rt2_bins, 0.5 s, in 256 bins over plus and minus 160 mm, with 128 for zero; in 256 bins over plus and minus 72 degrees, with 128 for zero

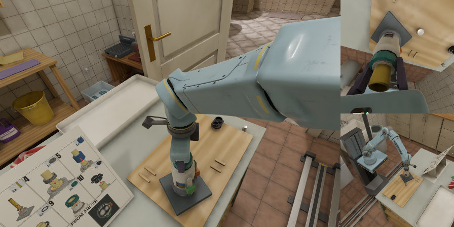R 593 74 191, 1 1 -100, 52 -85 0, 53. Camera 411 306 603, 50 -54 -68, -79 -61 -9

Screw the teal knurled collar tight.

0 131 125 131 128 128 133 16
